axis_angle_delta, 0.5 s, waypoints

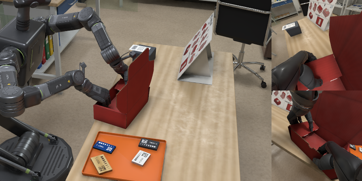R 497 -190 38, 2 34 -94, 100 3 3, 0, tips 18 45 123, 22 58 127, 5 54 126, -12 48 121, -28 50 109. L 625 -74 70, 33 -29 -90, -25 -94 21, 59, tips 9 -9 124, 20 -82 125, 4 -84 125, -12 -87 122, -27 -100 105. Base. Camera 786 -1612 1017, -8 84 -53, 99 12 4

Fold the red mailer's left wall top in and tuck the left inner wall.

right position: 0.2 0.0 -0.2; rotation: -0.15 -0.98 -0.15 0.2; thumb: 0.3 3.3 -2.0; index: -0.3 -2.6 -1.2; middle: 0.0 -1.1 -0.7; ring: 0.0 -0.2 -0.1; little: 0.0 0.1 0.0
left position: 0.4 -0.2 -0.2; rotation: 0.96 0.26 -0.12 2.9; gripper: 4.1; thumb: 1.0 -5.3 -1.6; index: 0.1 2.4 -0.4; middle: 0.0 0.8 -0.1; ring: 0.0 0.8 -0.1; little: 0.0 0.0 0.0
base: 0.0 0.0 0.1
